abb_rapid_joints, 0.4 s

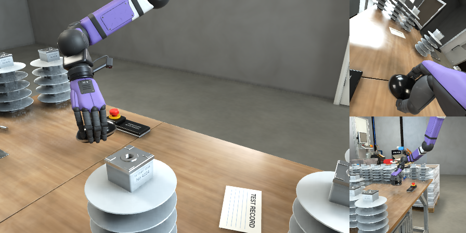R joints 35 21 52 -73 -52 -30, 422 -73 62, 0 -1 -100, 48 88 -1, 56, tips 16 11 123, 21 82 123, 4 83 123, -13 84 120, -28 77 107. Torso joints 478. Base. Camera 883 490 428, -74 -52 -42, -57 82 -1
MoveAbsJ [35.4,20.5,51.7,-72.9,-51.6,-29.9], vmax, fine, tool0;
g_MoveTo 55.9;
Set_thumb [16.2,11.4,122.7];
Set_index [21.2,81.7,123.1];
Set_middle [3.7,82.8,123.3];
Set_ring [-12.7,84.4,119.7];
Set_little [-27.7,77.3,107.3];
Set_torso [478.3];
Set_base [0.0,0.0,0.0];

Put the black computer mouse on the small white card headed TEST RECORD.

MoveAbsJ [32.6,17.7,56.3,-72.0,-51.1,-26.4], vmax, fine, tool0;
g_MoveTo 40.6;
Set_thumb [14.6,37.1,116.7];
Set_index [20.5,66.6,122.0];
Set_middle [4.5,70.2,121.1];
Set_ring [-11.8,79.5,119.6];
Set_little [-27.8,77.2,107.5];
Set_base [-0.1,0.0,0.0];
